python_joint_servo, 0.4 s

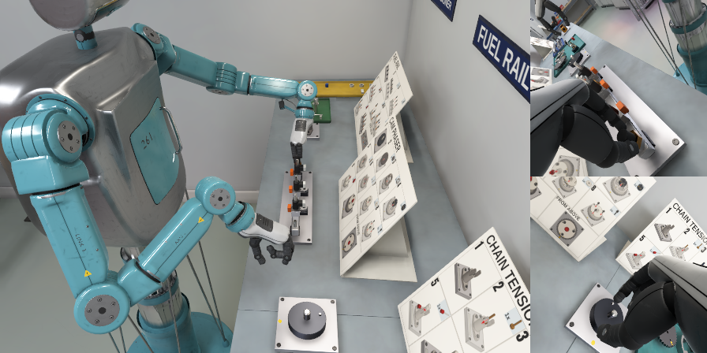R joints 12 25 -30 127 6 -91 38, 400 -170 1022, 0 0 -100, 100 0 0, 22, tips 15 21 124, 15 73 125, 6 43 74. L joints 40 42 -36 57 90 -87 -100, 439 355 945, -1 1 -100, 11 99 1, 10, tips 17 -29 124, 16 -62 126, 7 -45 62. Torso joints 472. Base. Camera 476 -793 1704, -11 80 -58, 99 9 -6
right.servo_j([0.207, 0.440, -0.521, 2.218, 0.104, -1.590, 0.663])
right.gripper.move(0.022)
right.move_thumb(0.015, 0.021, 0.124)
right.move_index(0.015, 0.073, 0.125)
right.move_middle(0.006, 0.043, 0.074)
left.servo_j([0.702, 0.737, -0.632, 0.991, 1.562, -1.519, -1.754])
left.gripper.move(0.010)
left.move_thumb(0.017, -0.029, 0.124)
left.move_index(0.016, -0.062, 0.126)
left.move_middle(0.007, -0.045, 0.062)
torso.move(0.472)
base.move(0.000, 0.000, 0.000)

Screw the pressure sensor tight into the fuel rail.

right.servo_j([0.207, 0.440, -0.522, 2.215, 0.103, -1.588, 0.663])
right.move_thumb(0.015, 0.022, 0.124)
right.move_middle(0.006, 0.043, 0.075)
left.servo_j([0.296, 0.939, -0.463, 1.518, 1.380, -0.907, -0.728])
left.gripper.move(0.013)
left.move_thumb(0.015, -0.027, 0.124)
left.move_index(0.015, -0.067, 0.126)
left.move_middle(0.006, -0.044, 0.073)
